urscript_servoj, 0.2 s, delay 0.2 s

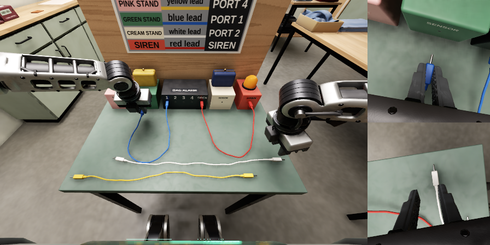R joints 97 63 -113 131 -106 94 -25, 326 -298 74, 2 -34 -94, -100 -7 1, 29. L joints 94 41 -111 104 69 -64 70, 502 169 58, 34 0 -94, 1 -100 0, 11. Torso joints 378. Base. Head 0 50. Camera 116 0 446, 64 0 -77, 0 -100 0
servoj([1.7015, 1.0987, -1.9644, 2.2882, -1.8543, 1.6423, -0.4378]) # right
rq_move(188) # right
servoj([1.6487, 0.7132, -1.9299, 1.8141, 1.2077, -1.1176, 1.2293]) # left
rq_move(230) # left
set_torso([0.378])
set_base([0.000, 0.000, 0.0000])
set_head([0.0009, 0.8790])

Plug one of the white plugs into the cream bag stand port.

servoj([1.6869, 1.1893, -1.9812, 2.3101, -1.8859, 1.6392, -0.4243]) # right
servoj([1.6389, 0.6798, -1.9216, 1.8009, 1.2050, -1.1216, 1.2362]) # left
rq_move(255) # left
set_base([0.000, 0.000, 0.0001])
